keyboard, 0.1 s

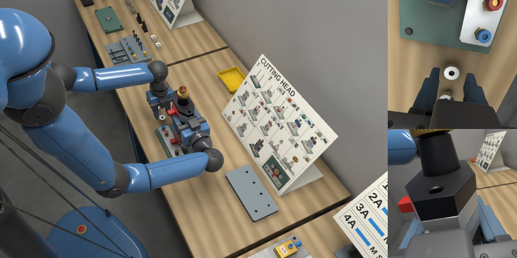R -39 919 795, -43 1 90, 90 0 43, 60. L -125 1057 907, 0 100 0, -90 0 -43, 38. Base. Camera 1105, 0 79 62, 100 0 0

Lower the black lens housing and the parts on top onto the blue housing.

R> f10 x10
